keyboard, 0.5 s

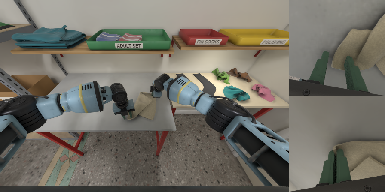R 66 513 520, -17 89 43, 1 44 -90, 2. L -103 515 326, 9 100 2, 97 -9 21, 30. Base. Head 0 46. Camera 1298, 0 72 70, 100 0 0

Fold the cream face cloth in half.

R> x2 L> f7
